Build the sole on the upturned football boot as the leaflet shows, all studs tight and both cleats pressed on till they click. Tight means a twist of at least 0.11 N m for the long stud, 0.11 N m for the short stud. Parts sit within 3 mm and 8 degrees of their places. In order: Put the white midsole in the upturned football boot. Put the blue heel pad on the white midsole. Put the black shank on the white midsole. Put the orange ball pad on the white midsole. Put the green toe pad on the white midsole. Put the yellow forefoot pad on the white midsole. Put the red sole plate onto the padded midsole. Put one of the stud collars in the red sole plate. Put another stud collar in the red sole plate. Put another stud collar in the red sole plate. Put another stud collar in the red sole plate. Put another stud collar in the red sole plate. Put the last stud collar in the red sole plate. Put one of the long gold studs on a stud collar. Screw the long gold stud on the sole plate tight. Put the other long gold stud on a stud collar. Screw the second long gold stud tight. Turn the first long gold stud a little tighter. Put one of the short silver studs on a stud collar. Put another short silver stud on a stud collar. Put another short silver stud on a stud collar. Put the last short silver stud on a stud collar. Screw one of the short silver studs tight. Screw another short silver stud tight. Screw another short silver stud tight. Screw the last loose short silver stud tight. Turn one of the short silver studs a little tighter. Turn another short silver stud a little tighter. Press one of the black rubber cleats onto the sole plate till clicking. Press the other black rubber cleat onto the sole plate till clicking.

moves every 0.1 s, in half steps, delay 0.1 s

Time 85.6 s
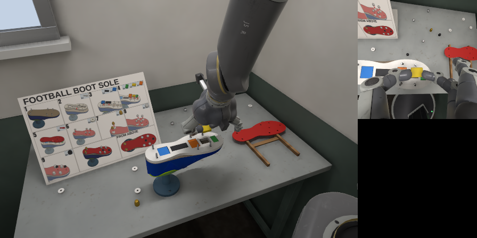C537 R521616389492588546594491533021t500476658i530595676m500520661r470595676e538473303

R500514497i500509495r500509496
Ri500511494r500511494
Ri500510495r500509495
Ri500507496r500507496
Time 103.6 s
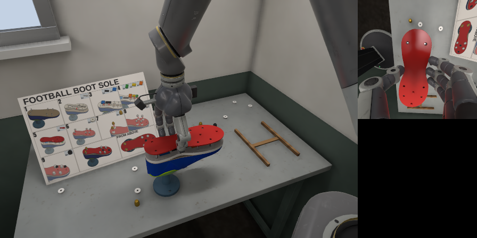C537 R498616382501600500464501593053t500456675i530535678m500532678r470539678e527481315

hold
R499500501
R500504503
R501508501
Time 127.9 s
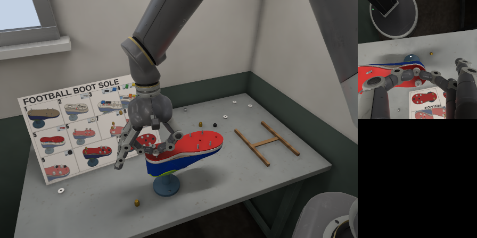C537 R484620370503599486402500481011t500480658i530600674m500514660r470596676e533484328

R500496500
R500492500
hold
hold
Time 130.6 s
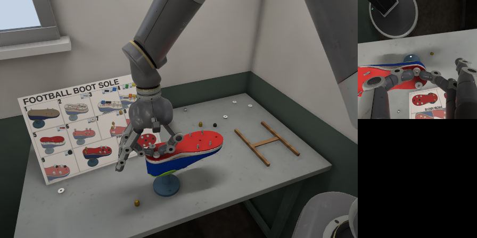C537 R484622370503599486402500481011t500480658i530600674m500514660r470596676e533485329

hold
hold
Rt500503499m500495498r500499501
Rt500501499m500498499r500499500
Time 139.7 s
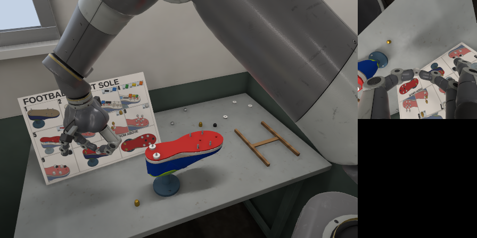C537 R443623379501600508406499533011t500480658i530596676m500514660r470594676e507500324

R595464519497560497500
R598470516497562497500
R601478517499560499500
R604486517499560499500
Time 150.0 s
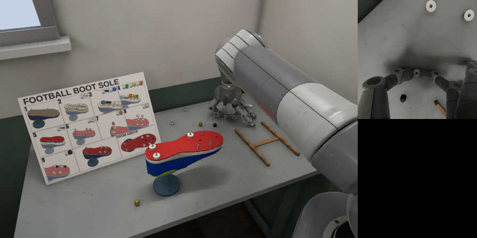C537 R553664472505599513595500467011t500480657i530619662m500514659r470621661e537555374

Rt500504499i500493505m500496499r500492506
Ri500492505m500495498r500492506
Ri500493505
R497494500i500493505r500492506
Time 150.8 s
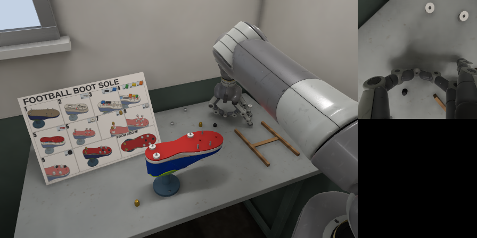C537 R553660471505599513595500467011t500481658i530603673m500515660r470611668e535550373

R470444422i500502499r500492505
R468444416499496499500r500492504
R465444413497496500500
R465444413497496500500
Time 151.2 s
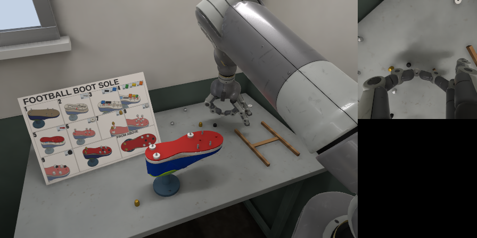C537 R545646453504599514596500471011t500481658i530605672m500515660r470600674e525529362

R466444415497496500500r500496502
R463444415499494499500
R462444413499494499500
R464444412
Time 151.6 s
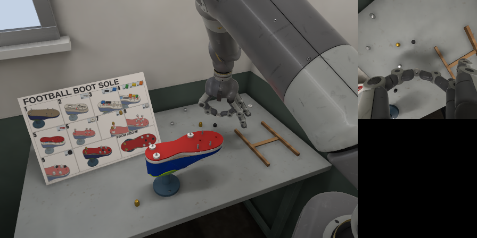C537 R537634434503599515597501474011t500481658i530606672m500515660r470595676e518510347

R466446415496496498500
R466450415496494498500
R464454412
R461458409499496499500
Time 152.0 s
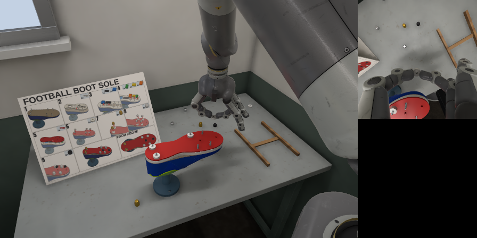C537 R530622414503599514597500478011t500481658i530606671m500515660r470595677e516495329

R460464404499496499500
R460472402497496500500
R458480403497496500500
R462492410499496499500
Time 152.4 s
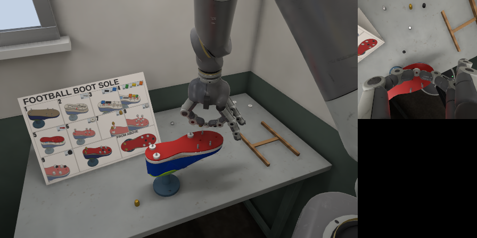C537 R522616396502599514598501480011t500481658i530606671m500515660r470595677e518484310

R467506422499496499500
R475512442
R485512465499498499500
R492508483
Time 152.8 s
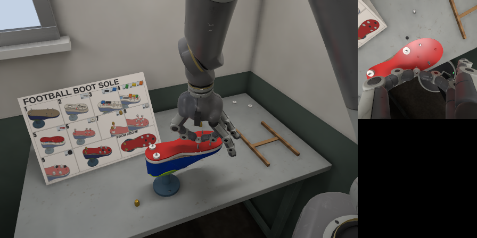C537 R514616378502599514599500483011t500481658i530606671m500515660r470595677e520480297

hold
R501500499
hold
hold
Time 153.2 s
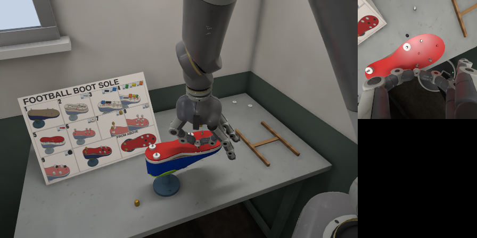C537 R514617376503599514599500483011t500481658i530606671m500515660r470595677e519480296

hold
R500500503
R500502506
R501504507
R504506507
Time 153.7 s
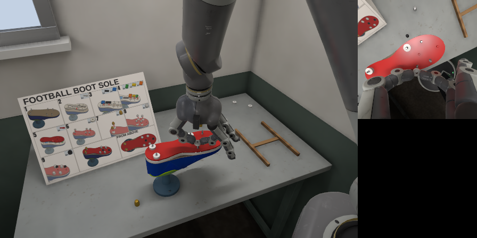C537 R514617377503599514599500484011t500481658i530606671m500515660r470595677e519480297

R504506507
R501508504
R500510503
R500510500
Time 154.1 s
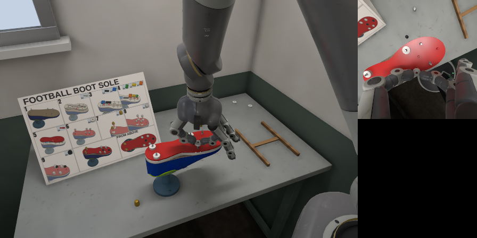C537 R514619378503599514599500483011t500481658i530606671m500515660r470595677e518481298

R500510500
R500510500
R500510500
R499510499
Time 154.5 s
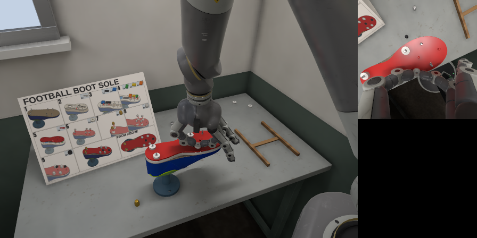C537 R514621378503599514599500483011t500481658i530606671m500515660r470595677e517482300

R500508500
hold
R500500500
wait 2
Rt500502499i500501499m500497499
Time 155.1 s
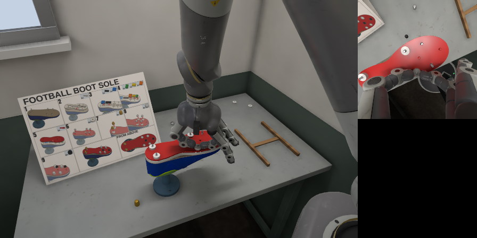C537 R514623378503599514599500483011t500481658i530606671m500515660r470595677e516483301

Rt500499500i500501500m500499500
Rt500498500m500502500
Rt500497500i500501499m500503500
Rt500494500i500505497m500508500r500507497
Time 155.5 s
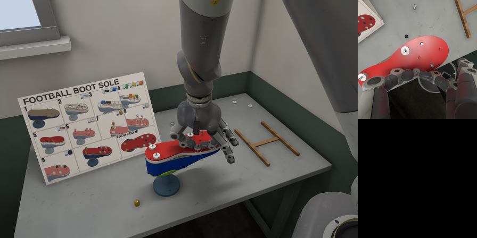C537 R514623378503599514599500483011t500480658i530605672m500515660r470595677e516483301

Ri500512492m500508500r500517491
Ri500512491r500521487
Rr500519487
Ri500505496r500512491
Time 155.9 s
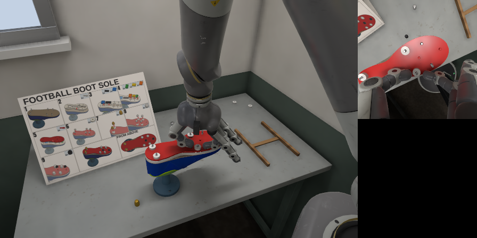C537 R514623378503599514599500483025t500475658i530615665m500523660r470612667e516483301

Ri500505496r500509493
Rr500505495
Ri500505496r500504497
Ri500505496
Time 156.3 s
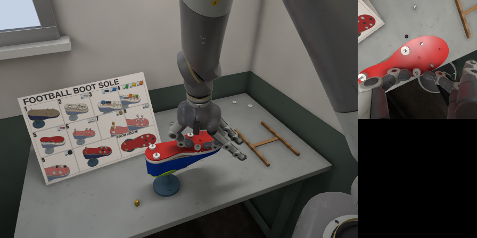C537 R514623378503599514599500483026t500474658i530617663m500524660r470623658e516483301

Ri500505496r500503497
Ri500505496
R500490500r500501499
R501474501
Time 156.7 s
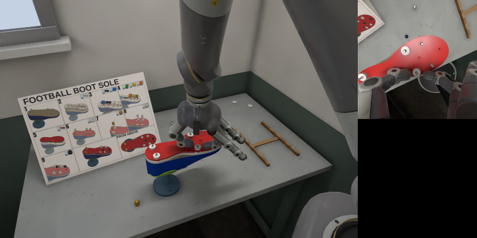C537 R514623378503599514599500483027t500474658i530623659m500524660r470624657e516483301

R510462518497488500500i500502498
R527458545492468500500
R542464570489456499500e530498557
R550478579487450498500i500503497e518512570
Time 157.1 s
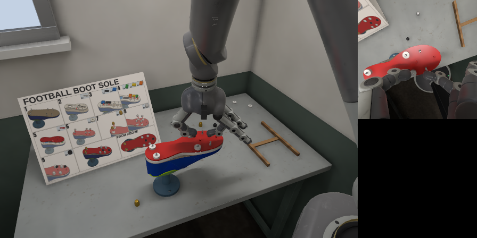C537 R517615383501599511600499495027t500474658i530623659m500524660r470625657e521480302

R550492579489448497500e514520581
R551502583489446497500e512528588
R554512586488444495500e512538591
R551522583489442494500
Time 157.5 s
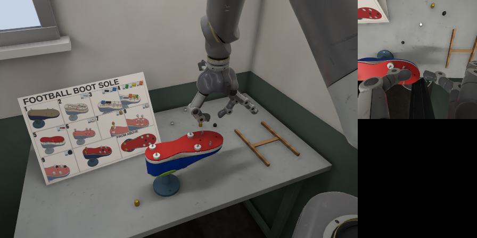C537 R529613403502600501592498539027t500474658i530622659m500524660r470625657e524484320

R548530583492442491500
R550534582493442490500
R551538581493444490500
R551538581495444488500
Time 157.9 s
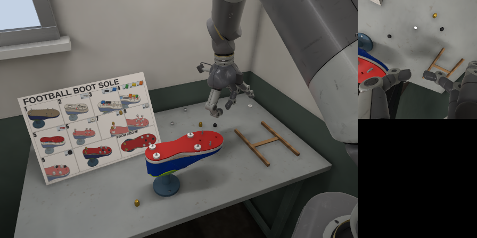C537 R539619419508600496569497572027t500474658i530622659m500524660r470625657e527495339

R550538579496444490500
R548538578498442489500
R550538576499442487500
R547538579502442487500
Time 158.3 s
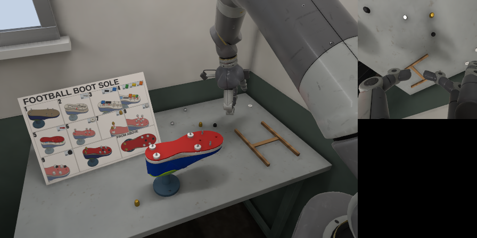C537 R550627436518598497532497595027t500474658i530622659m500524660r470625657e531508354

R547540582505442488500
R547540582506442486500
R547540579506442486500
R544538576508442488500
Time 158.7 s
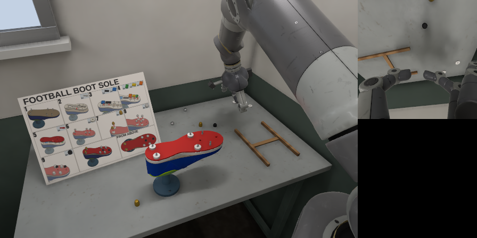C537 R562636454527596507488496599027t500474658i530622659m500524660r470625657e537520364

R546538575509442489500
R546540575512442489500
R546542577513442491500
R547540579513442494500
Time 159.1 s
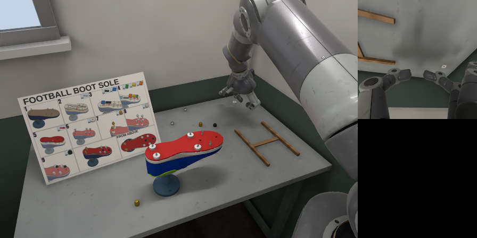C537 R573647473528593526442495581027t500474658i530622659m500524660r470625657e546529371

R546536575513446494500
R539530562512454495500
R526524547511464498500
R517514531510478499500
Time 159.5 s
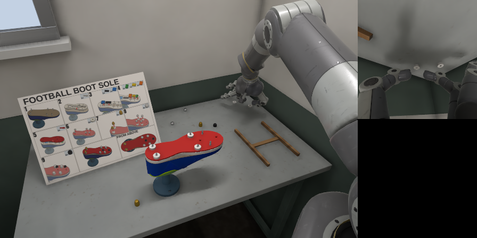C537 R582654487520590539418494557027t500474658i530622659m500524660r470625657e561539376

R508508517506490500500
R500502508503496500500
hold
hold
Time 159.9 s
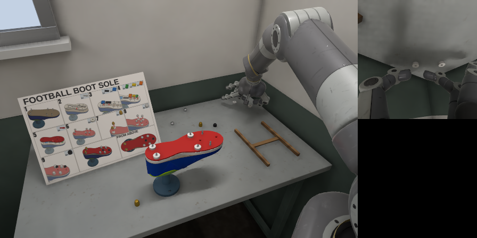C537 R585656492517588545412493547027t500474658i530622659m500524660r470625657e566543377

hold
hold
hold
R500502500494500503500
R500504503488500505500
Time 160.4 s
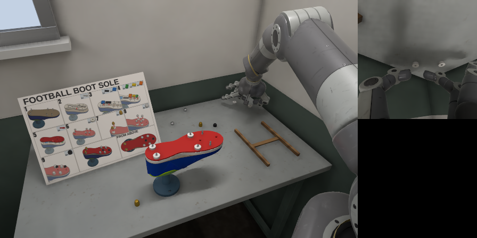C537 R585656492517588545412492547027t500474658i530622659m500524660r470625657e566543377

R503508506483500505500
R503510506478500506500
R504510507481500506500
R502508509486500505500
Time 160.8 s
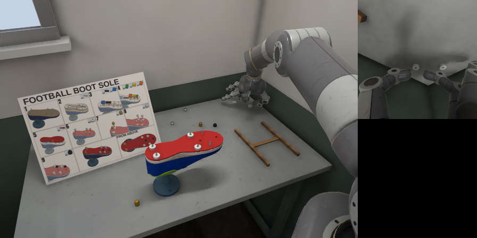C537 R585658492513594532413495548027t500474658i530622659m500524660r470625657e570553379

R501506504487500504500
R499504496491500502500e507600493
R496502493
R494498497499500501500e502512496
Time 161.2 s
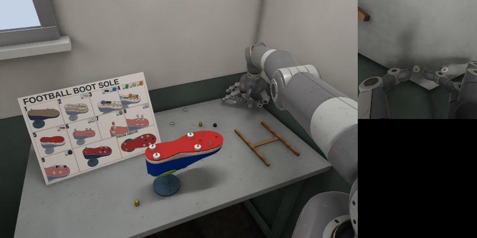C537 R585659493511596524412497548027t500474658i530622659m500524660r470625657e573575378

hold
hold
hold
hold
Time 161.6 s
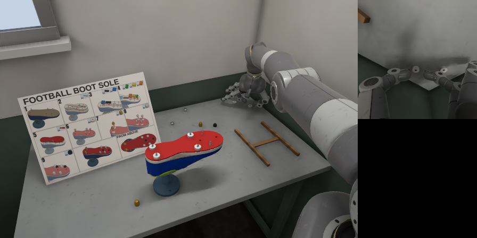C537 R585659492510597524413497548027t500474658i530622659m500524660r470625657e573577378

Rt500505500i500502498m500495500
hold
Rm500495500
Rt500504500m500495500
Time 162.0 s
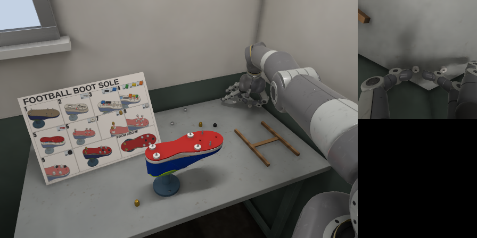C537 R585659492510597524413497548019t500478658i530622660m500520660r470625657e573577378

Rm500495500
Rt500503500m500495500
Rt500504500m500495500
Rt500504500m500495500
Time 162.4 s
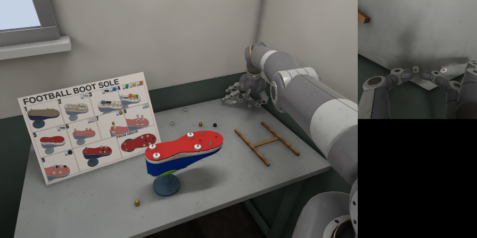C537 R585659492510597524413497548011t500481658i530621660m500514660r470625657e573577378

Rt500504500m500495500
Rt500504500m500495500
Rt500505500m500496500
Rt500505499
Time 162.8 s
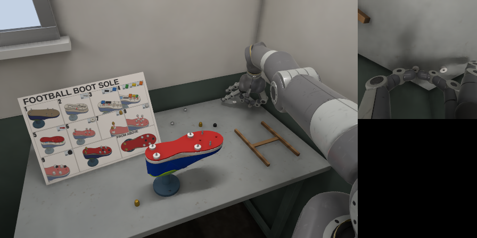C537 R585659492510597524413497548000t500485659i530621660m500509660r470625657e573577378

Rt500505499
Rt500501499m500498499
Rt500502498i500501499m500495497r500496504
Rt500502498m500494497r500493506
Rt500498498m500500498r500496504
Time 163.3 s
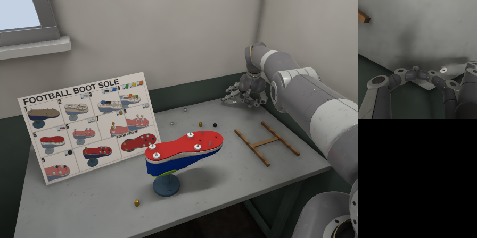C537 R585659492510597524413497548000t500488658i530621661m500507660r470623658e573577378

Rt500491501i500504496m500510500r500501499
Rt500487500m500516500r500505496
Rt500489501m500515501
Rt500493500i500505496
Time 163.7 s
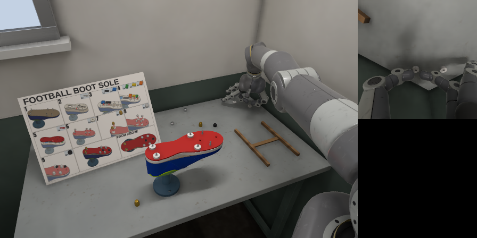C537 R585659492510597524413497548010t500481658i530620661m500515659r470622659e573577378

hold
hold
Ri500504496
Ri500503497
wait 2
R501492501501498499500e497450506
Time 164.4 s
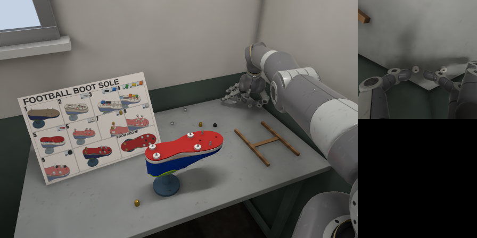C537 R585659492510597524413497548026t500474658i530622659m500524660r470623658e573577378

R501484501504496499500
R499478499504496499500
R502486496506492497500
R503496494510486496500
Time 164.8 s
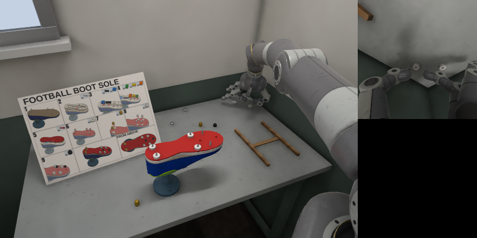C537 R585656492510596526412497546027t500474658i530622659m500524660r470623658e572564379

R505498490514484495500
R505500490516486497500
R502502493511488498500
R502506496507490499500
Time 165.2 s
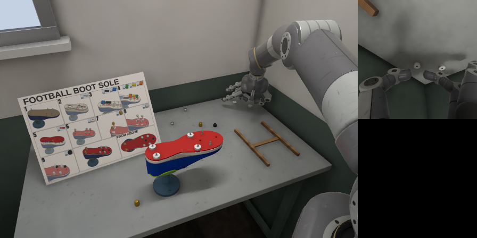C537 R586656491510593537407496536027t500474658i530622659m500524660r470623658e573547378

R503504497504496499500
R501500499
hold
hold
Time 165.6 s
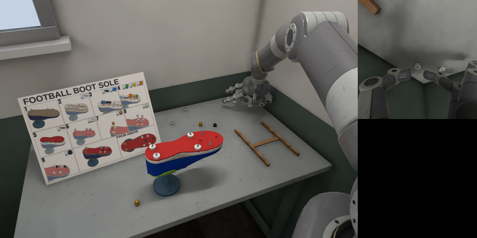C537 R586657491509591540405495532027t500474658i530622659m500524660r470623658e574544377

hold
R501510504
R500520508
R499526511
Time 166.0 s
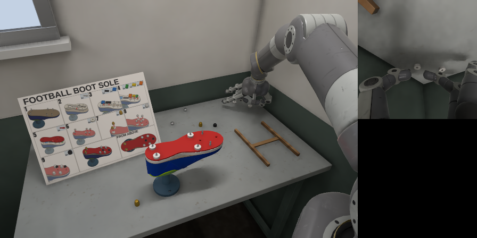C537 R586658491509591540405495532027t500474658i530622659m500524660r470623658e574546378

R501524513
R501518510
R503512506
R500506503
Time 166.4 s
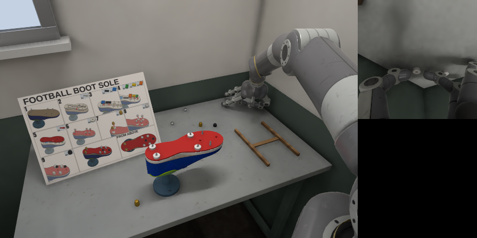C537 R586663494509591540406495532027t500474658i530622659m500524660r470623658e574553379

Ri500502498
R500500500i500502498
hold
Rt500504500i500503497m500496500
Rt500505500m500495500
R499500499m500495500
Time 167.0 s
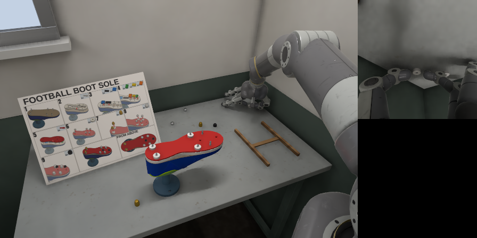C537 R586663494509591540406495532025t500475658i530622659m500523660r470623658e575554379

Rt500504500i500502498m500495500
Rt500503500m500495500
Rt500503500m500495500
Rt500504500m500495500
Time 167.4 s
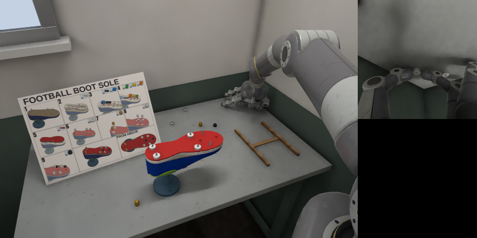C537 R586663494509591540406495532014t500480658i530622659m500517660r470623658e575554379

Rt500501500m500498500
Rt500501498i500502498m500497498r500501499
Rt500502497i500498501m500494496r500497503
Ri500494505r500492506
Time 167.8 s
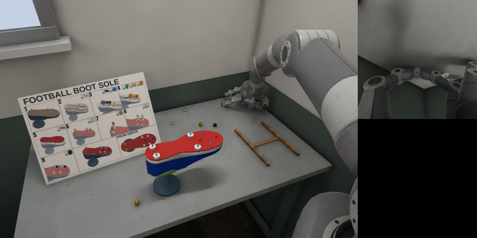C537 R586663494509591540406495532011t500481659i530622660m500515661r470623658e574554379

Rt500504498i500491507m500493497r500490508
Ri500491507
Ri500491507r500492505
R504504499i500492506r500492505
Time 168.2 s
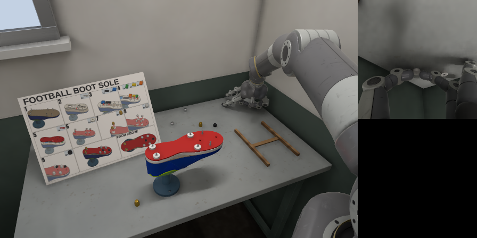C537 R586663494508591541406494532011t500480658i530617664m500514660r470614666e575554379

Rr500492505
Ri500492505r500492505
Ri500492506r500492504
hold
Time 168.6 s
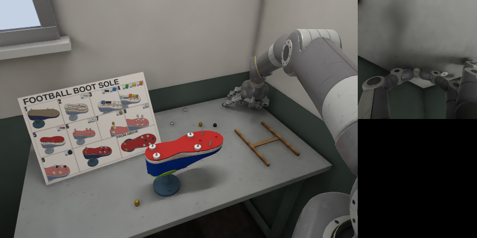C537 R586663494508591541406494532011t500480658i530616664m500514660r470605672e575554379

Rr500496502
Rr500495502
R503502497
R503492497
